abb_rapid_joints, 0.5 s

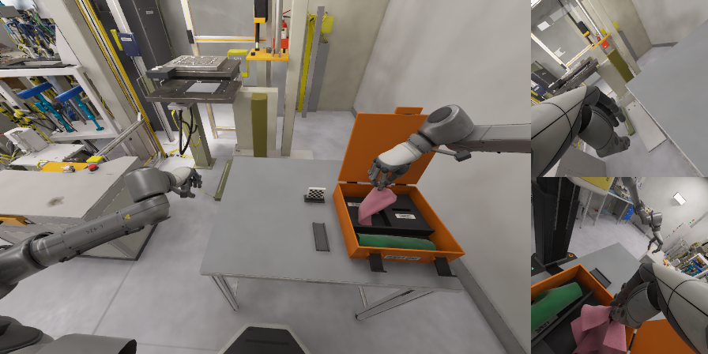R joints 93 78 -120 84 -25 65 70, 563 -352 1015, -1 -1 -100, -23 97 0, 0, tips 16 38 134, 24 52 135, 6 52 135, -11 51 132. L joints 19 65 -38 132 21 -67 62, 570 303 938, 17 -1 -98, -98 7 -18, 27, tips 15 -29 134, 25 -72 135, 6 -72 135, -11 -72 132. Torso joints 748. Base. Camera 137 5 1450, 71 4 -70, 6 -100 0
T_ROB_R: MoveAbsJ [93.3,78.0,-119.9,84.4,-25.4,65.4,69.6], vmax, fine, tool0;
T_ROB_R: g_MoveTo 0.0;
T_ROB_R: Set_thumb [16.4,37.8,134.2];
T_ROB_R: Set_index [24.3,51.6,134.9];
T_ROB_R: Set_middle [5.8,51.9,135.0];
T_ROB_R: Set_ring [-11.1,51.2,131.6];
T_ROB_L: MoveAbsJ [18.8,64.8,-37.6,132.0,20.6,-66.9,62.1], vmax, fine, tool0;
T_ROB_L: g_MoveTo 27.2;
T_ROB_L: Set_thumb [15.0,-29.0,134.0];
T_ROB_L: Set_index [24.7,-72.4,135.0];
T_ROB_L: Set_middle [6.2,-72.4,135.2];
T_ROB_L: Set_ring [-11.2,-72.5,131.6];
Set_torso [747.7];
Set_base [0.0,0.0,0.0];

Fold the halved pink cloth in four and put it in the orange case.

T_ROB_R: MoveAbsJ [87.8,73.7,-118.7,89.3,-23.3,48.4,77.3], vmax, fine, tool0;
T_ROB_R: Set_thumb [18.4,55.1,128.0];
T_ROB_R: Set_index [21.9,42.1,130.9];
T_ROB_R: Set_middle [6.2,47.4,132.6];
T_ROB_L: g_MoveTo 27.6;
T_ROB_L: Set_thumb [14.8,-28.8,134.1];
T_ROB_L: Set_index [24.8,-72.1,134.8];
T_ROB_L: Set_middle [6.1,-72.7,135.1];
T_ROB_L: Set_ring [-11.2,-71.9,131.4];
